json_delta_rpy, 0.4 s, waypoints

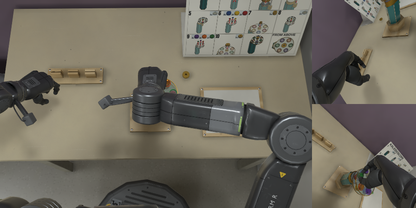R 444 79 219, 2 -8 -100, 96 27 0, 5, tips 15 32 124, 16 59 125, 7 45 63, -10 43 56, -22 42 51. L 379 385 128, 0 1 -100, -90 44 1, 13, tips 15 -27 125, 15 -67 125, 7 -44 74, -10 -40 66, -21 -39 60. Base. Camera 139 -16 1091, 30 7 -95, 25 -97 1

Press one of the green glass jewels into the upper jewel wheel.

{"right": {"position": {"x": 0.6, "y": -0.2, "z": -2.8}, "grip": 0.00, "thumb": {"thumb_x": 1.7, "thumb_y": 12.6, "thumb_z": -3.9}, "index": {"index_x": 2.0, "index_y": -12.1, "index_z": -4.0}, "ring": {"ring_x": -0.1, "ring_y": 0.2, "ring_z": -0.1}, "little": {"little_x": 0.3, "little_y": 0.0, "little_z": -0.1}}, "left": {"position": {"x": -0.1, "y": 0.0, "z": 0.0}, "index": {"index_x": 0.0, "index_y": 0.5, "index_z": 0.0}, "middle": {"middle_x": 0.0, "middle_y": -0.2, "middle_z": 0.1}, "ring": {"ring_x": -0.1, "ring_y": -0.1, "ring_z": -0.3}, "little": {"little_x": -0.2, "little_y": -0.4, "little_z": -0.4}}}
